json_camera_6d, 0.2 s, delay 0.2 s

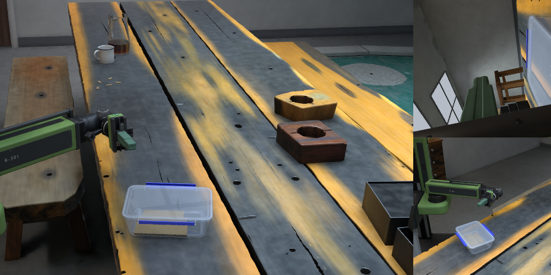R -224 24 1727, 46 32 -83, 0 93 36, 0. Camera 969, 4 -90 -43
{"arm": {"position": [-0.224, 0.024, 1.727], "rotation": [-0.889, 0.162, -0.427, -0.003, 0.932, 0.361], "gripper": 0.000}}

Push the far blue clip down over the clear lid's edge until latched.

{"arm": {"position": [-0.172, 0.043, 1.755], "rotation": [-0.838, 0.189, -0.511, -0.068, 0.894, 0.442], "gripper": 0.000}}
